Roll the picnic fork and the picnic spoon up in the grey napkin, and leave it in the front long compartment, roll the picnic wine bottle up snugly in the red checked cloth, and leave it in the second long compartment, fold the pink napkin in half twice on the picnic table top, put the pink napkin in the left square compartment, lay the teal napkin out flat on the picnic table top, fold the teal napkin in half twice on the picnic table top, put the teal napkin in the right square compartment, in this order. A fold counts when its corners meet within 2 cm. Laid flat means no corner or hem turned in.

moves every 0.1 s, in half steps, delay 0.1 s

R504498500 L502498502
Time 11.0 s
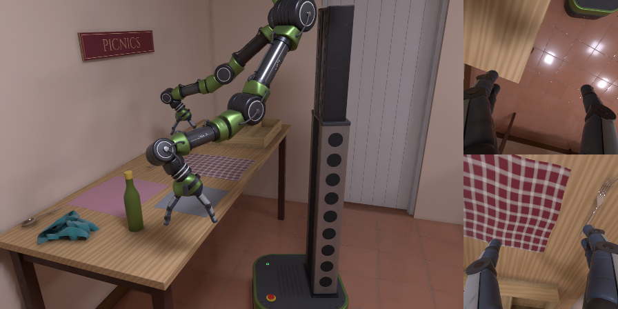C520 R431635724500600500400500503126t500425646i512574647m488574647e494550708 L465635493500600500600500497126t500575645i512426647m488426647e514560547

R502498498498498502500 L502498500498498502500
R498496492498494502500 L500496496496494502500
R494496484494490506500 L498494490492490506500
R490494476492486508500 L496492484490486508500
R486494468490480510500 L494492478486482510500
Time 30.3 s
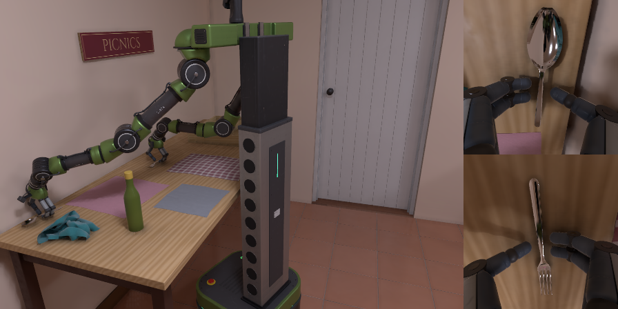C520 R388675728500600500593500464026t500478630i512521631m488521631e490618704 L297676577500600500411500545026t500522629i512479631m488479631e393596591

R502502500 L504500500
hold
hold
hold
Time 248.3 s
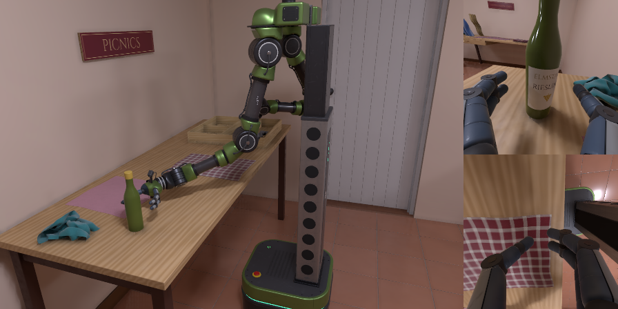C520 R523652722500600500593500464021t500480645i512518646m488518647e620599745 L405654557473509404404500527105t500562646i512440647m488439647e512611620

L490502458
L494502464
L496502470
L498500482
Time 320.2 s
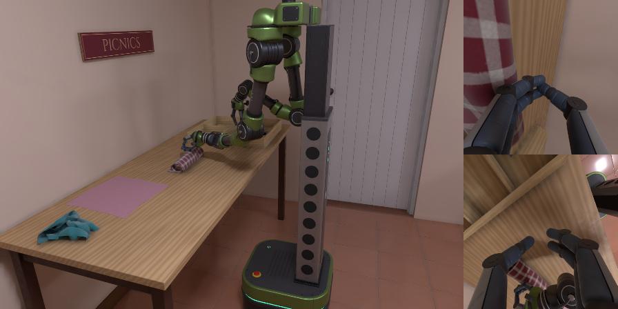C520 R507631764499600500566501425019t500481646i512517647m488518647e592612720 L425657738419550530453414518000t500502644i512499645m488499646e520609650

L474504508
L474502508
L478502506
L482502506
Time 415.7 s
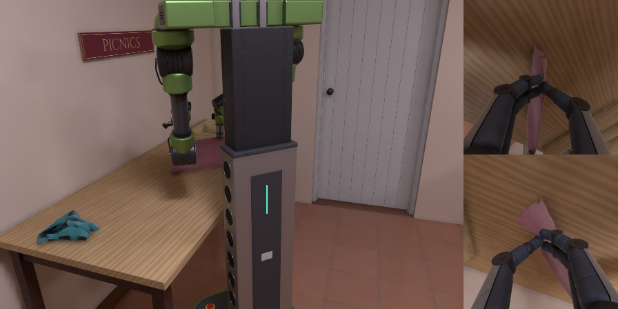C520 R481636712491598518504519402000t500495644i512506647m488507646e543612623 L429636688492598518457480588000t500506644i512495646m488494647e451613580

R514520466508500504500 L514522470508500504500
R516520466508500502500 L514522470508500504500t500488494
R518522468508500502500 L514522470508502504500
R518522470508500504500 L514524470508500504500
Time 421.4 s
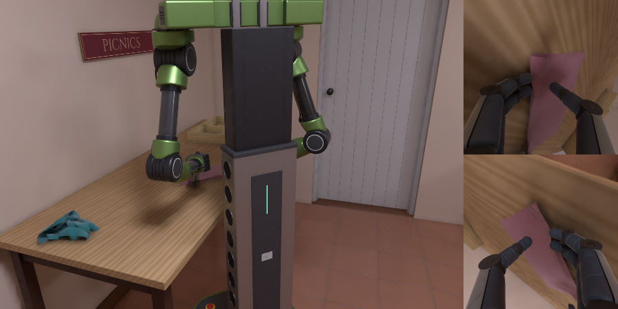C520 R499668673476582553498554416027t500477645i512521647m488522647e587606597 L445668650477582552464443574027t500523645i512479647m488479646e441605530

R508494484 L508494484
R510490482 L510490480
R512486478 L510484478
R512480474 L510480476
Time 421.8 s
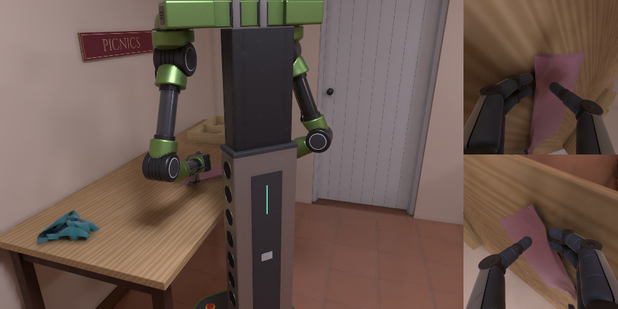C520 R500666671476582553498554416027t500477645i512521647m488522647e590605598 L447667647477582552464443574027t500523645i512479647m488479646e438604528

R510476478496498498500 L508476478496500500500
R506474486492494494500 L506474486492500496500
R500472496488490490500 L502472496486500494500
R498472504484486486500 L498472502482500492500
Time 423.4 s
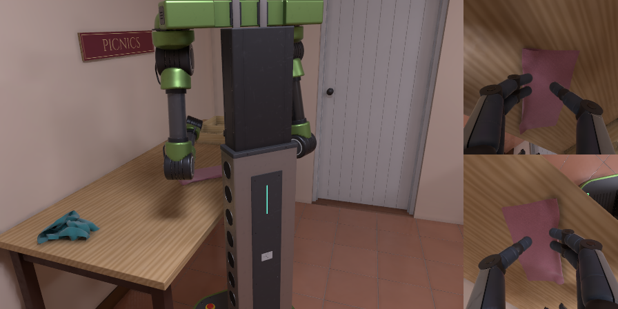C520 R495646681492598516535517408027t500477645i512521647m488522647e567612598 L442646658493598517457482588027t500523645i512479647m488479646e452612548

R490482522494494494500 L490484520492500496500
R494488510 L494490510
hold
hold
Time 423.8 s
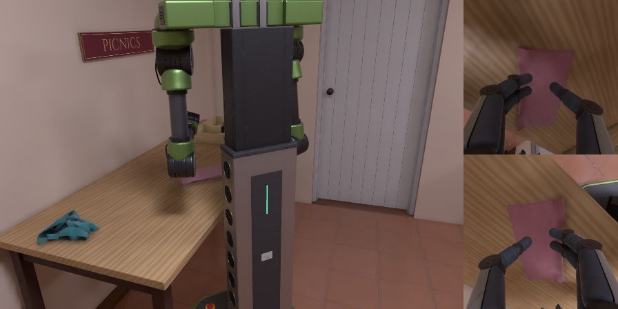C520 R494644684495599513538514408027t500477645i512521647m488522647e563613602 L441644660494599513456486589027t500523645i512479647m488479646e452613554

hold
hold
hold
B500497503
B500492509
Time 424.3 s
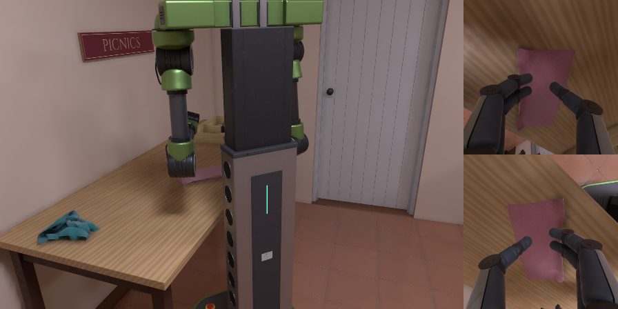C520 R494644684495599513538514408027t500477645i512521647m488522647e563613602 L441644660494599513456486589027t500523645i512479647m488479646e453613554

B499486516
B499481522
B499475528
B500470535
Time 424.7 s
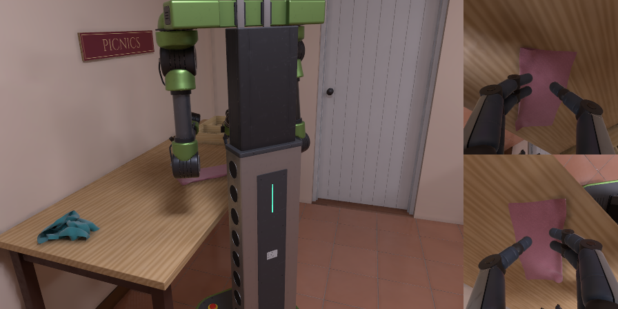C520 R494644685494599513543514411027t500477645i512521647m488522647e569613609 L442644659494599513452486586027t500523645i512479647m488479646e461613553

B500465541
B500460546
B500455552
B500451557
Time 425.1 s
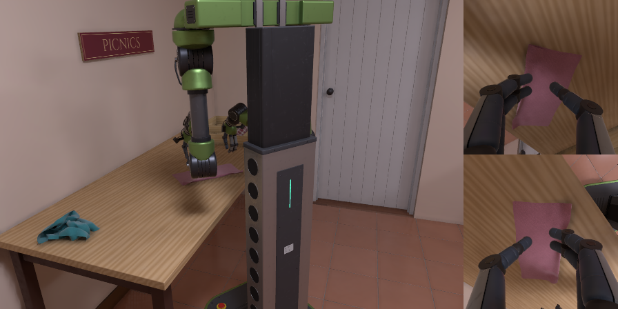C520 R494644689492599512554514417027t500477645i512521647m488522647e578613624 L446644656492599512441486579027t500523645i512479647m488479646e480613554

B500447561
B500443565
B501440569
B501437573
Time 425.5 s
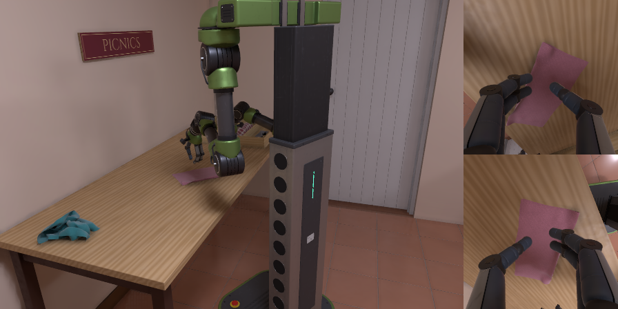C520 R493644694490599510569514429027t500477645i512521647m488522647e589613647 L452644652490599510427486566027t500523645i512479647m488479646e506613559

B502435576
B502433578
B502431580
B501430582
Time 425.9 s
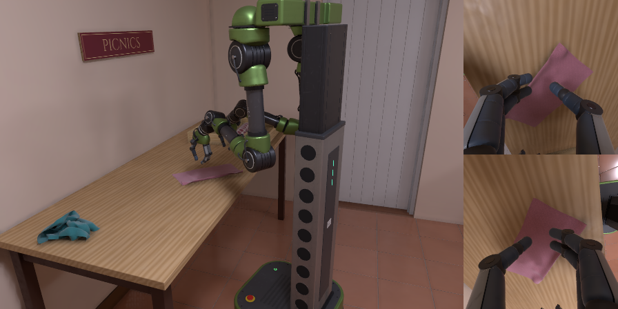C520 R491644700488599508583514447027t500477645i512521647m488522647e595613677 L461644650488599508413486548027t500523645i512479647m488479646e535613572

B502429583
B502428583
B502428582
B502430581
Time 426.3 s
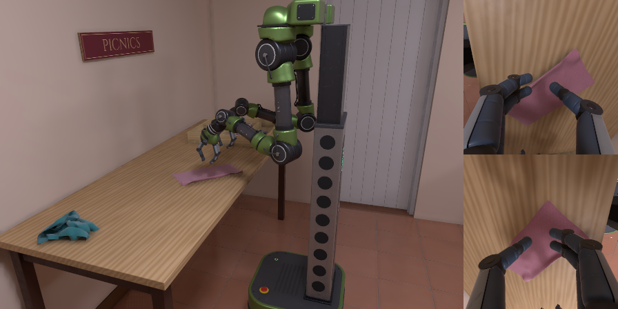C520 R487644705487599504594514469027t500477645i512521647m488522647e593613709 L471644649486599504404485524027t500523645i512479647m488479646e562613593

B502431581
B502432579
B501434577
B501436574
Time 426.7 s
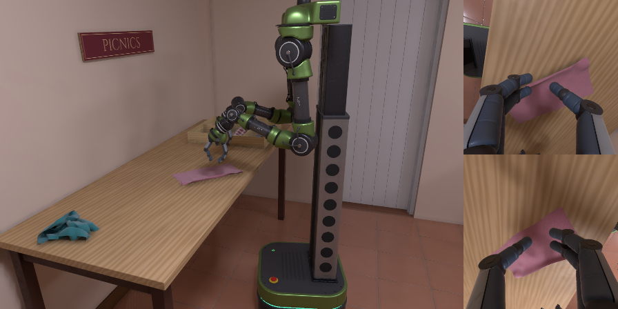C520 R482644710486599501599514493027t500477645i512521647m488522647e584613739 L479644652486599501401486500027t500523645i512479647m488479646e582613618

B501439571
B501442567
B500446563
L500500498 B500449558
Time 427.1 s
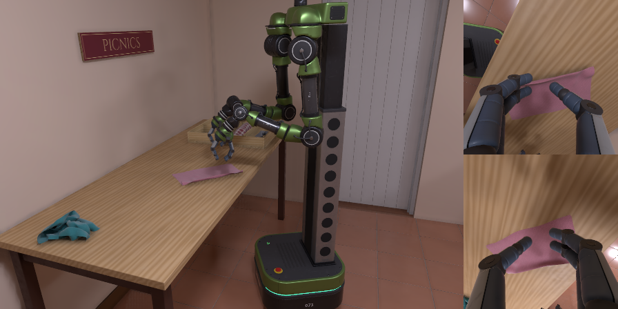C520 R476644713486599498598514514027t500477645i512521647m488522647e571613762 L486644655486599498403486479027t500523645i512479647m488479646e594613643

B500454553
B500458548
B500463543
B500468538
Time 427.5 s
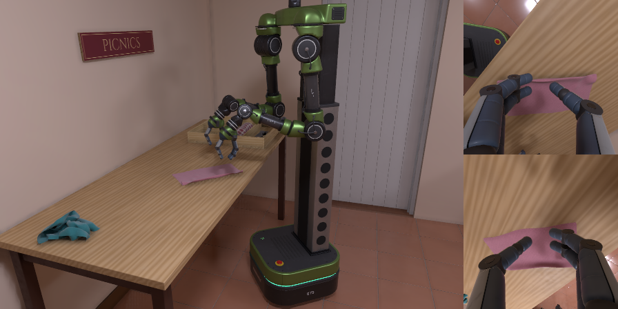C520 R472644714487599496595514529027t500477645i512521647m488522647e558613777 L491644659486599495408486464027t500523645i512479647m488479646e598613663

B499474531
B499479525
B499484518
B500490512
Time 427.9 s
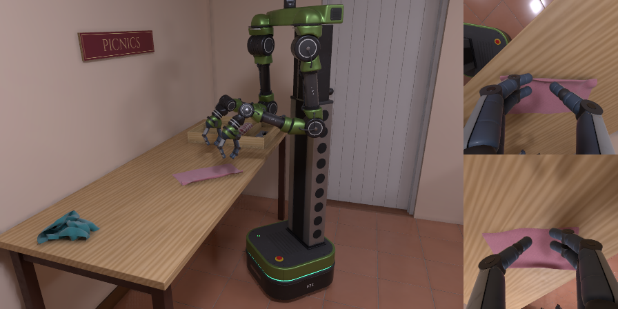C520 R469644714487599494591514538027t500477645i512521647m488522647e551613784 L493644661487599494411486456027t500523645i512479647m488479646e600613673

B500495505
hold
hold
hold
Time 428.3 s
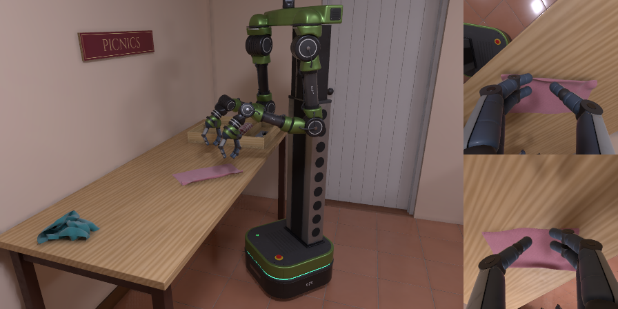C520 R469644714487599494591514539027t500477645i512521647m488522647e550613784 L494644661487599494412486455027t500523645i512479647m488479646e600613675

hold
hold
R500502498 L496502502
R496506490500498498500 L492504502500502498500
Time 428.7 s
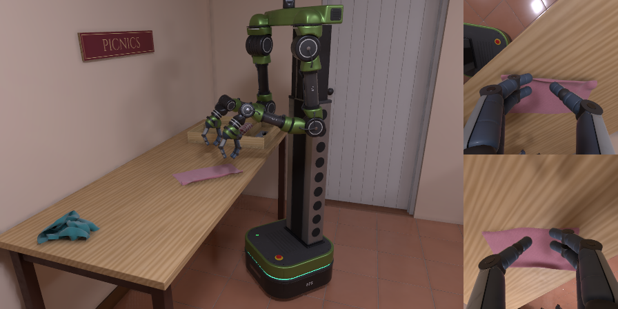C520 R469644714487599494591514539027t500477645i512521647m488522647e550613784 L494644661487599494412486455027t500523645i512479647m488479646e600613675

R492510482502498496500 L484510502502502496500
R488514476502498496500 L476514504502504496500
R486518472502498496500 L470518504502504496500
R486520472502496496500 L468520504502504494500
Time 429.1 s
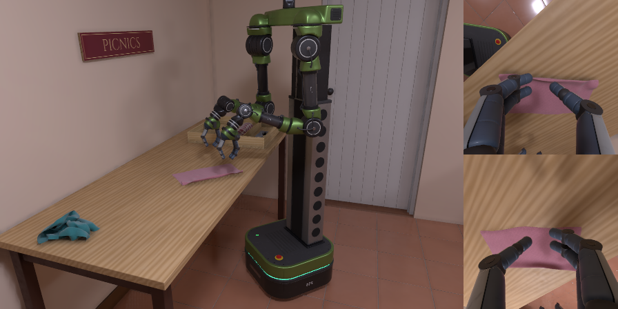C520 R468646711489599495591512540027t500477645i512521647m488522647e547613781 L491646662489599495411488456027t500523645i512479647m488479646e596613675

R486520472502496494500 L468520504502504494500
R486520472502496494500 L468522504502504494500
R484518470502496494500 L468520504502504496500
R482518470502496496500 L466518504504504496500
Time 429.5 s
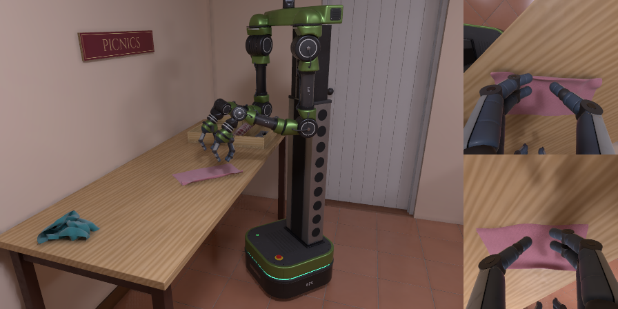C520 R465650706493600496590508542027t500477645i512521647m488522647e542614776 L485650662492600496410491458027t500523645i512479647m488479646e589614674

R482518470504496496500 L466518506504504496500
R484518470504496496500 L466518506502504494500
R484520470502498494500 L468518504502504494500
R484518470502498494500 L468518504502504494500
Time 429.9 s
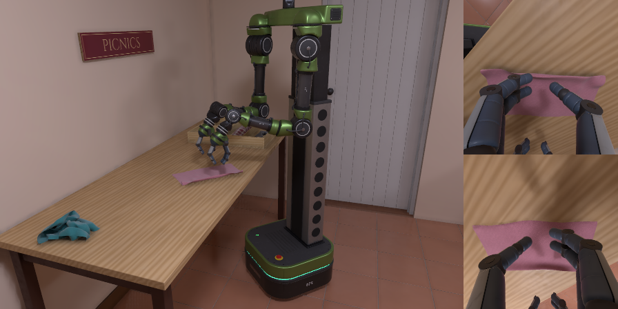C520 R462653701495600498589505545027t500477645i512521647m488522647e537614771 L479653663495600498408495460027t500523645i512479647m488479646e582614674

R484518472502496494500 L468520504502504496500
R486518472502496496500 L468518504502504496500
R488514476502496496500 L474514502502504496500
R492512482 L482510502
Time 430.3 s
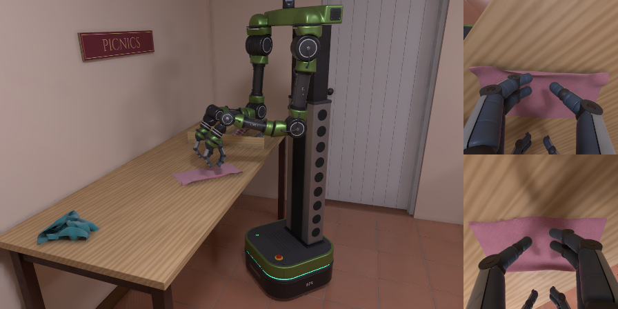C520 R459656696499600500589501546027t500477645i512521647m488522647e533613767 L474657664498600499407498462027t500523645i512479647m488479646e576613674

L490506502
hold
hold
hold
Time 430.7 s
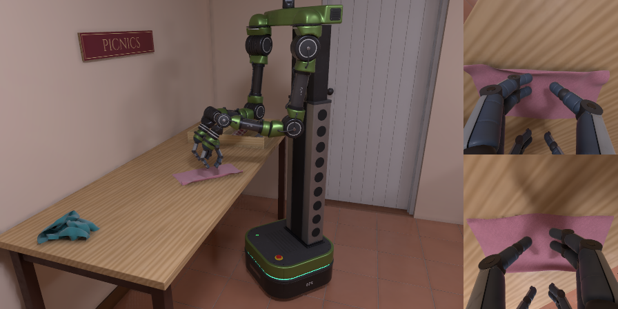C520 R458658694500600500588500547027t500477645i512521647m488522647e532613765 L472658664499600500407499463027t500523645i512479647m488479646e574613674

hold
hold
R500504500 L502502502
R500510500 L502508504
R500518500 L502516508
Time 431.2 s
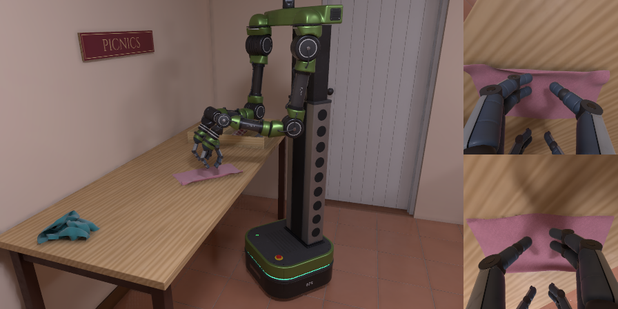C520 R458658694500600500588500547027t500477645i512521647m488522647e532613765 L472658664499600500407499463027t500523645i512479647m488479646e574613674

R502522500 L500520510
R502526502 L500524510
R502526502 L500526508
R500526502 L500526508
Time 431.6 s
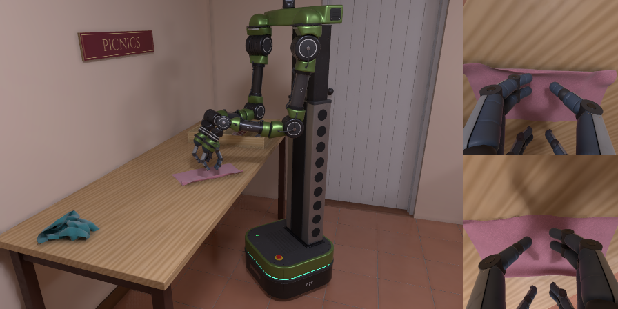C520 R458663694500600500588500547027t500477645i512521647m488522647e532613766 L471662665500600500407500463027t500523645i512479647m488479646e574613674

R500526500 L500524508
R502526502 L500524506
R500526500 L502526506
R502526502 L502526508502502500500
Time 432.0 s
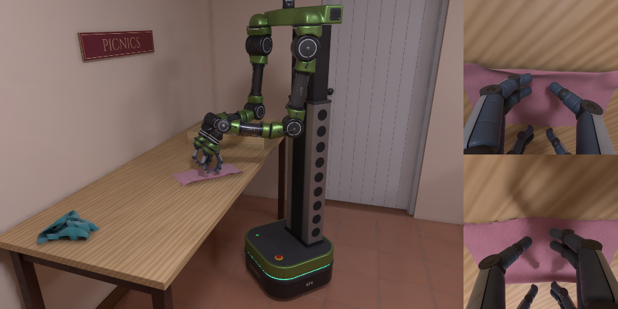C520 R457667694500600500588500547027t500477645i512521647m488522647e532613766 L471667666499600500407499463027t500523645i512479647m488479646e574613674

R500526500 L502524508
R500522502 L500520508
R500518502 L500516506500500500500
L502510504
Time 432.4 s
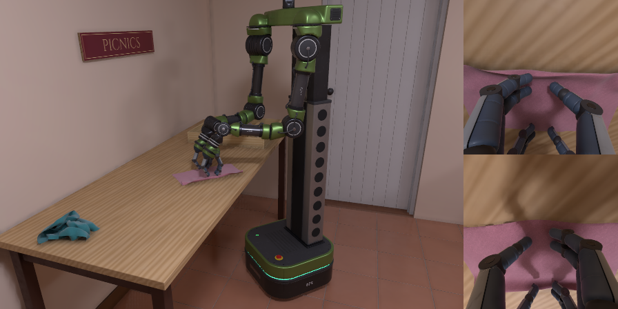C520 R457671694500600500588500547027t500477645i512521647m488522647e532613766 L471670668500600501407500464027t500523645i512479647m488479646e574613674

hold
hold
R502500500
hold
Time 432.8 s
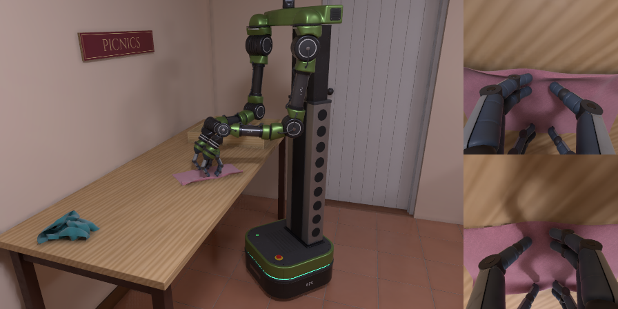C520 R457672694500600500588500547027t500477645i512521647m488522647e532613766 L471671668500600501407500464027t500523645i512479647m488479646e574613674

hold
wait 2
R502502500 L500502500
R502504500 L500504500
R502506500 L500506500
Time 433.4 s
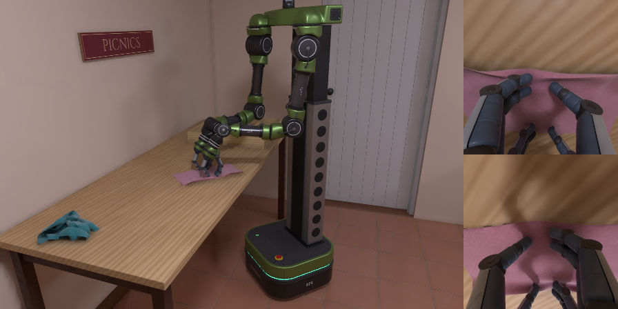C520 R457672694500600500588500547027t500477645i512521647m488522647e532613766 L471672668500600501407500464027t500523645i512479647m488479646e574613674

R502506500 L502506500
R502508502 L502506500
Rm500499500 L502508500
hold
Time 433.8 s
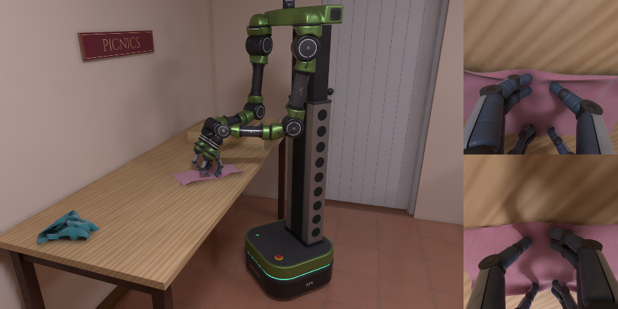C520 R457673694500600500588500547027t500477645i512521646m488521646e532613765 L471673668500600500407500464027t500523645i512479647m488479646e574613674

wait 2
Rt500505500i500496500m500495500 Lt500495500i500505500m500505500
hold
R502504500 Lt500495500
Rt500505500i500496500m500496500 L502506502t500495500i500505500m500505500
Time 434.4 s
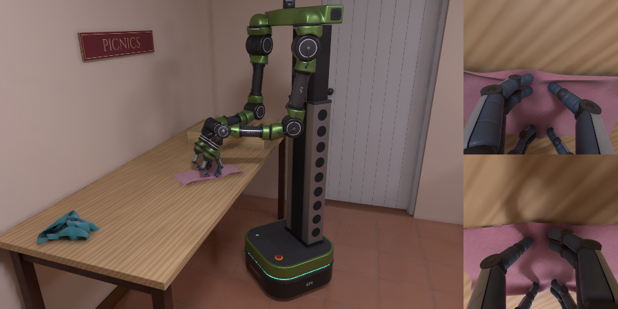C520 R457673694500600500588500547020t500481645i512518646m488518646e532613765 L471673668500600500407500464020t500519645i512482646m488482646e574613674

R502504502t500505500i500497501m500496501 Lt500495500i500505500m500504500
Rt500505500i500497501 Lt500495500m500504500
R502506502t500506499i500496500m500495500 L504504500t500495500i500505500m500504500
Rt500506500i500495500m500494500 Lt500495500i500505500m500505500
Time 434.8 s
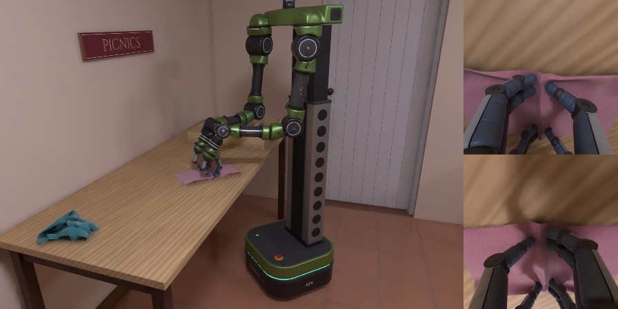C520 R457673694500600500588500547013t500485646i512515647m488515647e532613765 L471673668499600500407500464011t500514645i512486647m488486646e574613674

Rt500505500i500495500 L504506500t500495500i500505500m500505500
R500504502t500504500i500496500m500495500 Lt500499500i500506500m500505500
Rt500505500i500496500m500495500 Li500501500m500505500
Rt500506500i500496500m500495500 Li500501499m500506499
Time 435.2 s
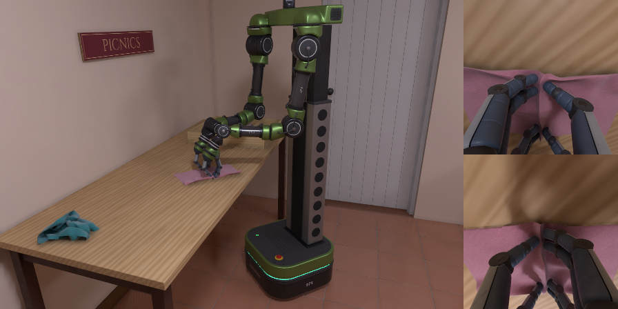C520 R457673694500600500588500547003t500490646i512511646m488510647e532613765 L471672668499600500407500464007t500513646i512488647m488490647e574613674

Ri500496500m500495500 L502506500m500506499
R502506502t500501499i500495500m500494500 Lm500506499
Ri500494500m500494500
Rm500498500 Lt500497499i500502499m500502499
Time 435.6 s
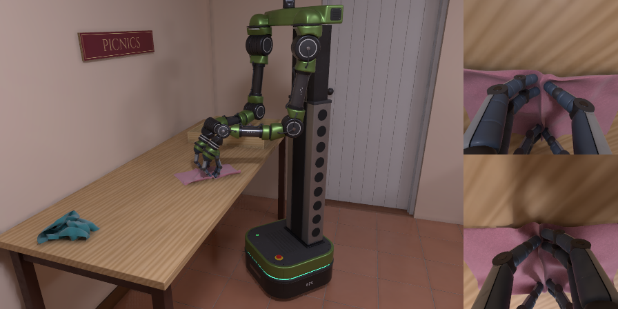C520 R457672694500600500588500547000t500491647i512508647m488506647e532613765 L471673668499600500407500464006t500513646i512487647m488493647e574613674

Ri500494499m500499499 Lt500493498i500505499m500504498
Ri500496499m500498499 Lt500490496i500507498m500506497
Rt500506497i500497498m500495498
Rt500509496i500495497m500492497
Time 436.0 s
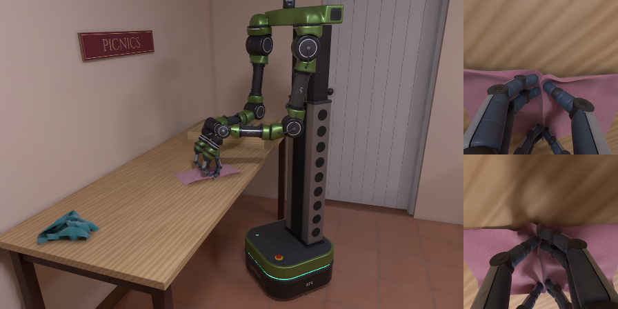C520 R457672694500600500588500547000t500489646i512505647m488505647e532613765 L471673668499600501407500464002t500511645i512489646m488494646e574613674

Rt500510496i500494497
Lt500494498
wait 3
R502506502500502498500
hold
R502502502t500514494i500490496m500489495 L504502500t500490495i500507497m500509496
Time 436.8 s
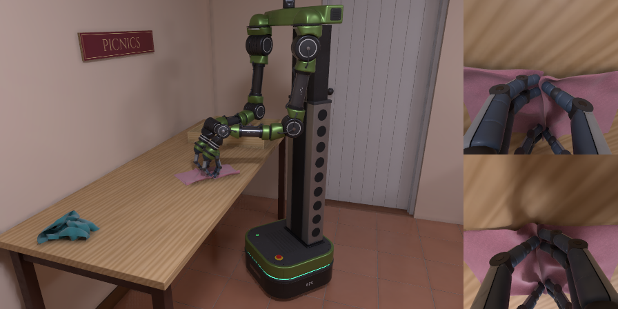C520 R457673694500600499589500546000t500490646i512505646m488505647e532613765 L471673668499600501407500464000t500510645i512490646m488494646e574613674

R502498504t500516492i500488495m500487494 L504498500t500487494i500509496m500511495
R504490502t500517492 L504490500
R504484502 L504484500
R504476500 L504478500
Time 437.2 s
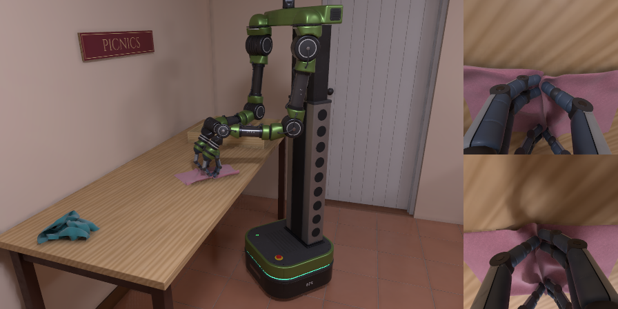C520 R457672694501600500589500546000t500491645i512504646m488504647e532613766 L471672668500600501407500464000t500509644i512492645m488495646e574613674

R504474502 L504474500
R502474502 L504474500
R500474502 L504474498
R500474504 L502474498
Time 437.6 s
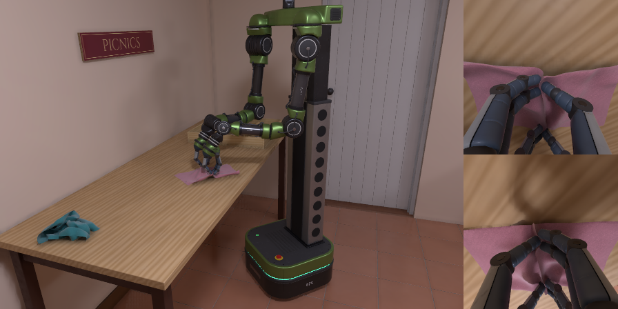C520 R458667694501600500589500546000t500491645i512504646m488504647e532613766 L471667668500600501407500464000t500509644i512492645m488495646e574613674

R500474504 L502474498498498498500
R500476504 L502476498
R502480504 L502480500
R502486502 L502486500500500500500
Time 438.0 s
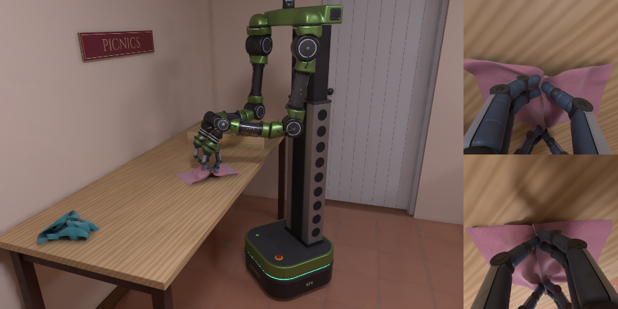C520 R457664695501600499589500546000t500491645i512504646m488504647e532613766 L471664668500600500407500463000t500509644i512492645m488495646e574613674

R502492502 L502490500
hold
hold
hold
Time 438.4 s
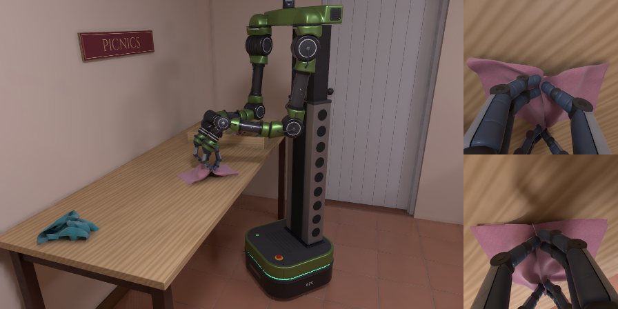C520 R458663695501600500589500546000t500491645i512504646m488504647e532613766 L471662668500600500407500463000t500509644i512492645m488495646e574613674

R500496502 L504496500
R500490500 L504492500
R500484500 L502486498
R500478500 L502480498
R500474500500498502500 L500474498498498502500
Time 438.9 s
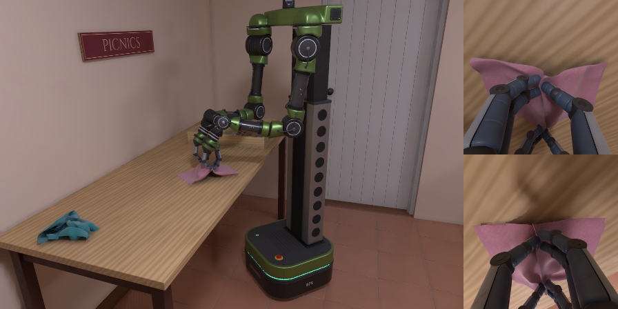C520 R457661694501600500589500546000t500491645i512504646m488504647e532613765 L471661667500600500407500463000t500509644i512492645m488495646e574613674

R500470502 L500470498
R500464502 L500464498
R498458500 L500460498
R498456500500498502500 L500458498500498500500
